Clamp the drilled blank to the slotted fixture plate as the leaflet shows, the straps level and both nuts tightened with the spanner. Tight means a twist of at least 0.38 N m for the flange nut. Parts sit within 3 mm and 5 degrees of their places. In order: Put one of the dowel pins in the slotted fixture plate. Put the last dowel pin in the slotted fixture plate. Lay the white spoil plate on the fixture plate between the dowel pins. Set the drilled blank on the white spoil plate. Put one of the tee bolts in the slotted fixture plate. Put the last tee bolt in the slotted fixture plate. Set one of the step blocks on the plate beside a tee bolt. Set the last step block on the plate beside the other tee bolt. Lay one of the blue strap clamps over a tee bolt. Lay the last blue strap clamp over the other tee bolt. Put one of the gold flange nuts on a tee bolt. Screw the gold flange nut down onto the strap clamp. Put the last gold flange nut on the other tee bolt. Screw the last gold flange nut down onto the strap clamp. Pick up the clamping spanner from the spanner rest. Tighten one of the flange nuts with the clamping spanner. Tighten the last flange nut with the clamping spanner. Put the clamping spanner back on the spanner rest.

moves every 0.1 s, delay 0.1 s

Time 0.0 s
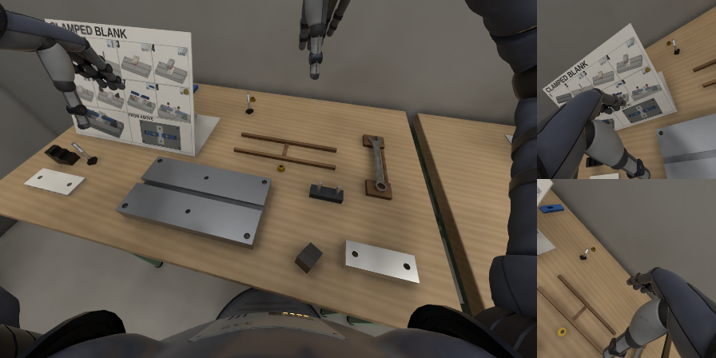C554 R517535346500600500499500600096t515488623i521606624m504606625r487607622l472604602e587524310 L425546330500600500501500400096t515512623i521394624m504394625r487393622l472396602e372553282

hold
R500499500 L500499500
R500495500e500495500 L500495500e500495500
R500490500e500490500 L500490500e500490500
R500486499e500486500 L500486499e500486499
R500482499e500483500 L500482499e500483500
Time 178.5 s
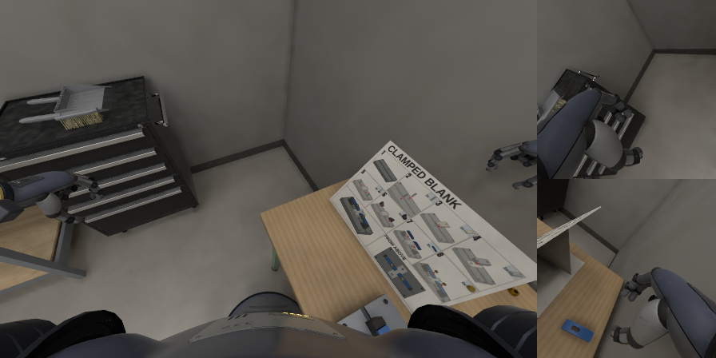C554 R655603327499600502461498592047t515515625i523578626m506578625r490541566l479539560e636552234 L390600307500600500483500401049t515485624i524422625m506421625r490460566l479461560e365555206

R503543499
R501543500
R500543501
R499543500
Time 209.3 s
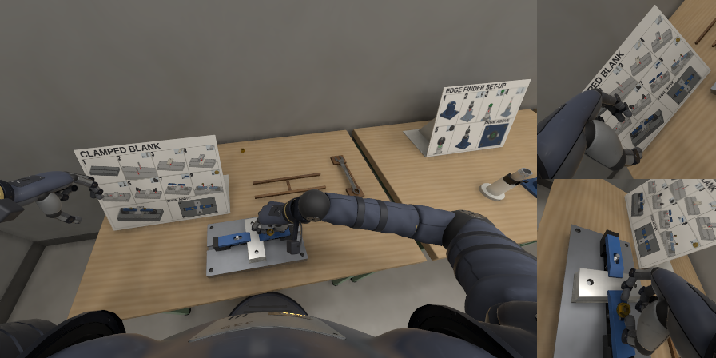C554 R500646309502600496407503536005t506532606i529561608m506544572r490541564l478540558e600596288 L390600307500600500483500401049t515485624i524422625m506421625r490460566l479461560e365555206

Rt504507499i496492498
Rt506506499i496494498
hold
Ri496496498
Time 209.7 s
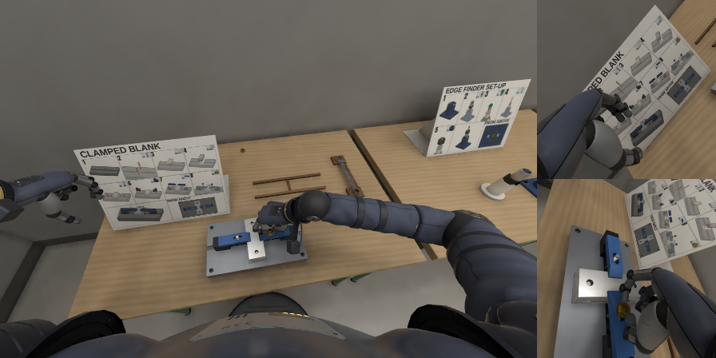C554 R499646309501600496407503536001t509535607i527557608m506544572r490541564l478540558e600596288 L390600307500600500483500401049t515485624i524422625m506421625r490460566l479461560e365555206

Rt506504498
Rt507503497i495497497
Rt508504497i495496497
Rt507504497i495496497
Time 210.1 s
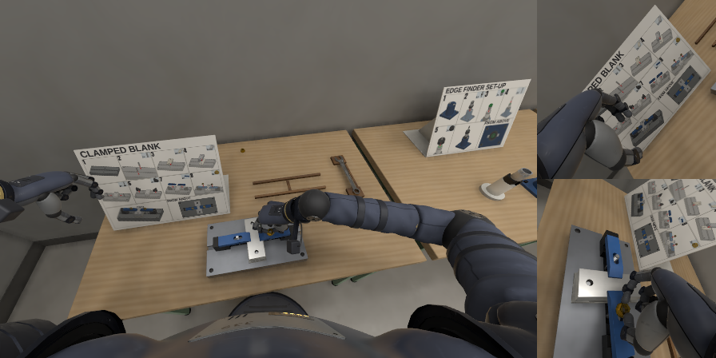C554 R500646309502600496407503536003t513534607i523560609m506544572r490541564l478540558e600596288 L390600307500600500483500401049t515485624i524422625m506421625r490460566l479461560e365555206

Rt506504497i496495497
Rt505505497
Rt503499500i499500500
Rt502498500i500502500
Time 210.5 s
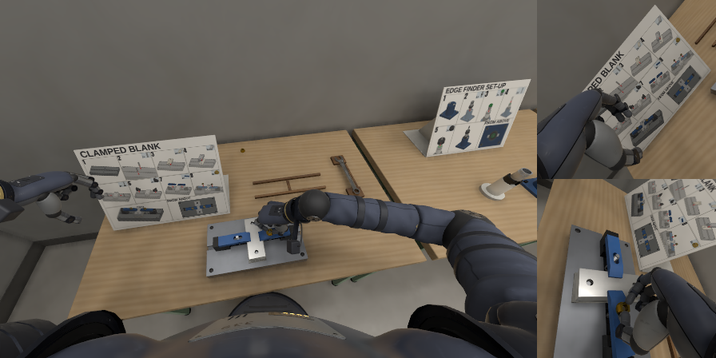C554 R500646309502600496407503536004t518533607i518560608m506544572r490541564l478540558e600596288 L390600307500600500483500401049t515485624i524422625m506421625r490460566l479461560e365555206

Rt502497500i500505500
Rt499498499i501504499
Rt494499500i505502500
Rt489501500i509498500
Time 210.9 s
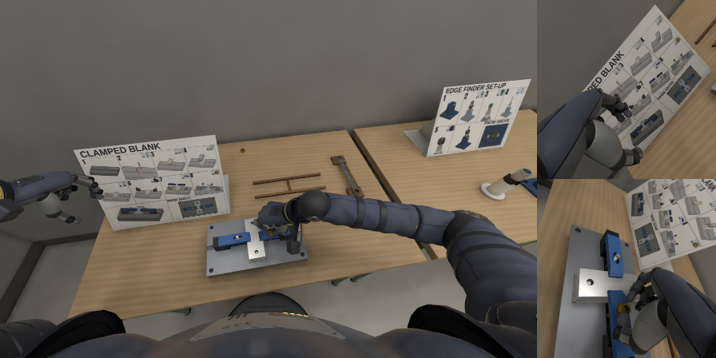C554 R500646309502600496407503536009t518530606i520565608m506544572r490541564l478540558e600596288 L390600307500600500483500401049t515485624i524422625m506421625r490460566l479461560e365555206

Rt488502500i510496500
Rt492503500i506495500
Rt498505499i501494499
Rt504507499i497493498
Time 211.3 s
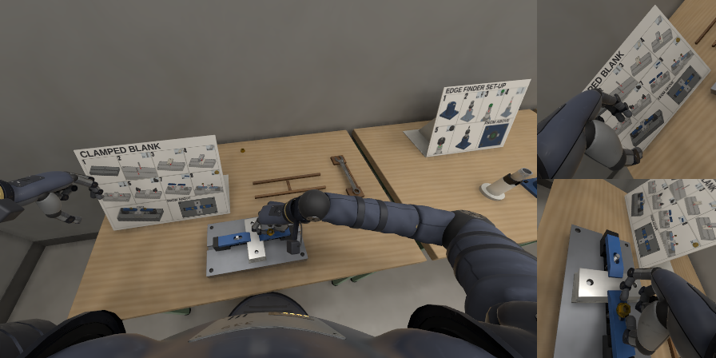C554 R500646309502600496407503536005t506532606i529560608m506544572r490541564l478540558e600596288 L390600307500600500483500401049t515485624i524422625m506421625r490460566l479461560e365555206

Rt505507499i496493498
Rt505504500i497496499
Rt505503499i496496498
Rt506503498
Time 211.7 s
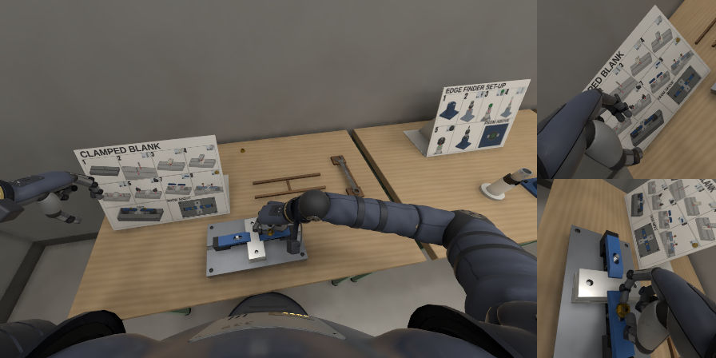C554 R499646309501600496407503536001t509535607i527557608m506544572r490541564l478540558e600596288 L390600307500600500483500401049t515485624i524422625m506421625r490460566l479461560e365555206

Rt507503497i496497497
Rt507504497i495497497
Rt508504497i495496497
Ri495495497
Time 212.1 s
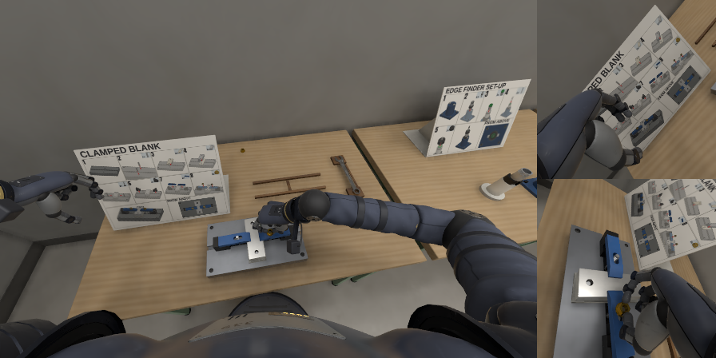C554 R500646309502600496407503536003t513534607i523560608m506544572r490541564l478540558e600596288 L390600307500600500483500401049t515485624i524422625m506421625r490460566l479461560e365555206

Rt506504498i497495498
hold
Rt503499500i499501500
Rt502498499i499504499
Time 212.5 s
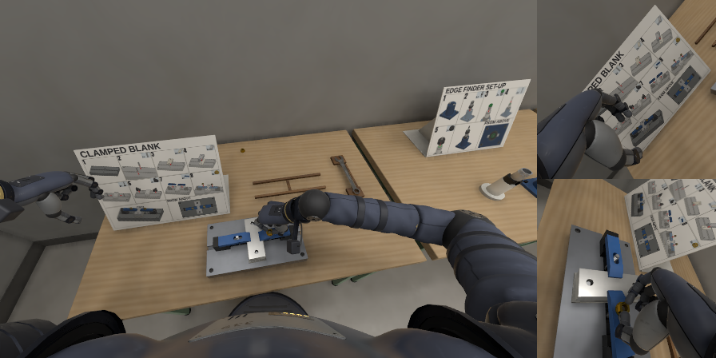C554 R500646309502600496407503536004t518533607i519560608m506544572r490541564l478540558e600596288 L390600307500600500483500401049t515485624i524422625m506421625r490460566l479461560e365555206

Rt500497499
R500501500t496498500i503503500
Rt491500500i508500500
Rt488502500i511497500
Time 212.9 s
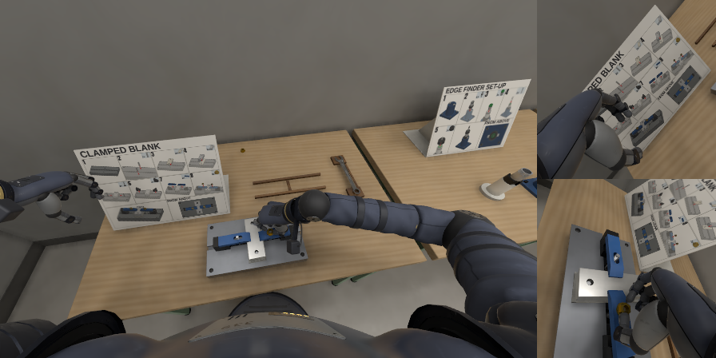C554 R500647309502600496407503536009t515530606i521564608m506544572r490541564l478540558e600596288 L390600307500600500483500401049t515485624i524422625m506421625r490460566l479461560e365555206

Rt490503500i508496500
Rt496504500i503495500
Rt502506499i498494499
Rt505507499i496493498
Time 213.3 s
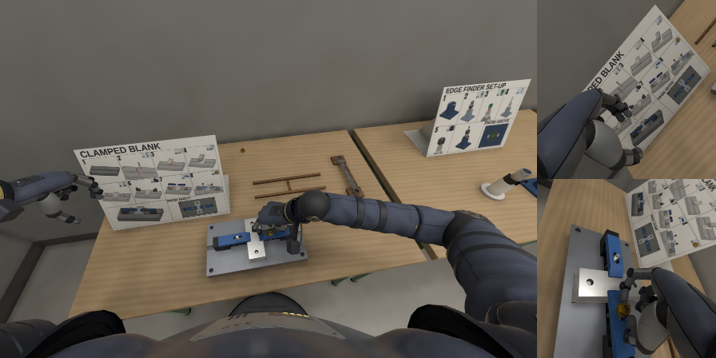C554 R500646309502600496407503536003t507534606i529559608m506544572r490541564l478540558e600596288 L390600307500600500483500401049t515485624i524422625m506421625r490460566l479461560e365555206

Rt505505499
Rt505504499i497495498
Rt506503499i496496498
Rt506503498i495496497
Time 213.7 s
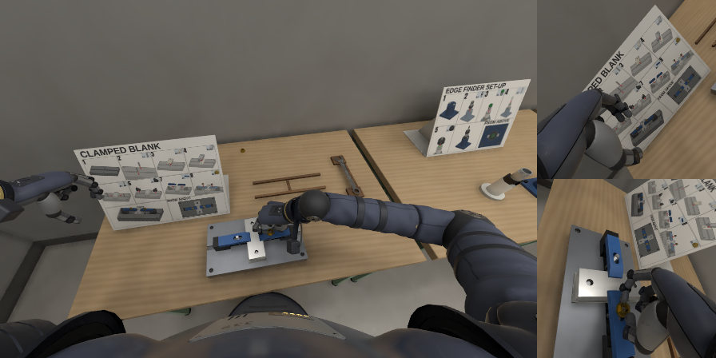C554 R499646309501600496407503536001t509535607i527558608m506544572r490541564l478540558e600596288 L390600307500600500483500401049t515485624i524422625m506421625r490460566l479461560e365555206

Rt507503498
Rt507504497i495496497
Rt507504497i495496497
Rt506504497
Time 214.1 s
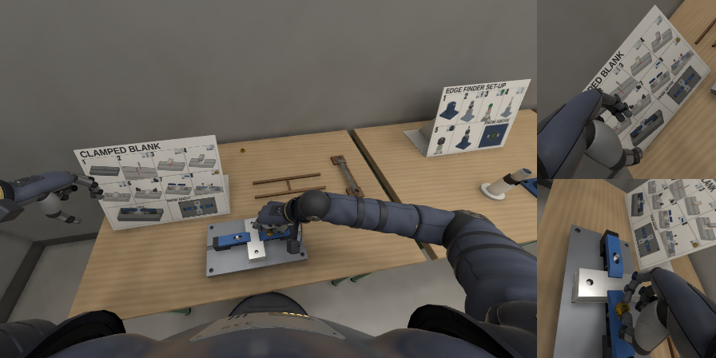C554 R500646309502600496407503536004t515533607i521560609m506544572r490541564l478540558e600596288 L390600307500600500483500401049t515485624i524422625m506421625r490460566l479461560e365555206

Rt505505498
Rt502499500i499500500
Rt502498500i499503500
Rt502497500i499504500
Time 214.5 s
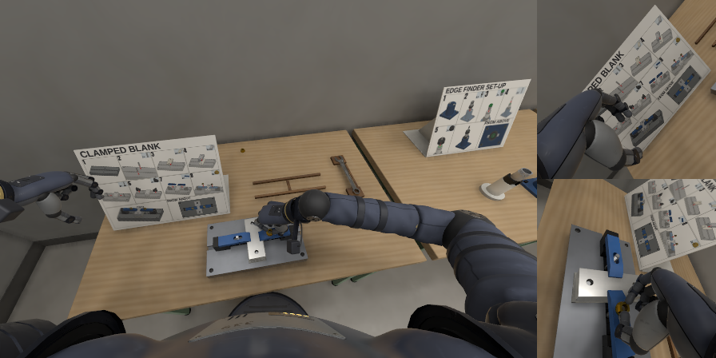C554 R500646309502600496407503536005t519532606i518561608m506544572r490541564l478540558e600596288 L390600307500600500483500401049t515485624i524422625m506421625r490460566l479461560e365555206

Rt498498500i501504500
Rt493499500i506501500
R500500500t489501500i510498500
Rt489502500i510496500
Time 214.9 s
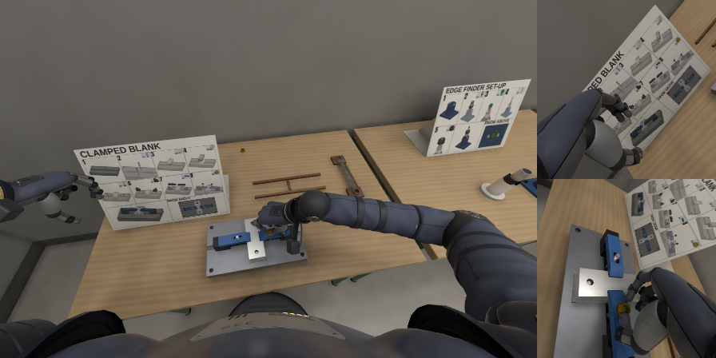C554 R500647309502600496407503536009t513530606i524564608m506544572r490541564l478540558e600596288 L390600307500600500483500401049t515485624i524422625m506421625r490460566l479461560e365555206

Rt493503500i505495500
Rt499505500i500494499
Rt504507499i497493498
Rt505507498i496493497
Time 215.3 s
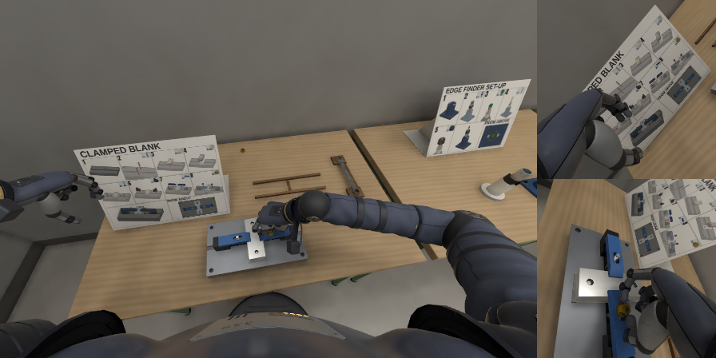C554 R500647309502600496407503536001t508535607i528557608m506544572r490541564l478540558e600596288 L390600307500600500483500401049t515485624i524422625m506421625r490460566l479461560e365555206

Rt505504498i497496498
Rt505504498i496496498
Rt506503498i495496498
Rt507504498i495496498
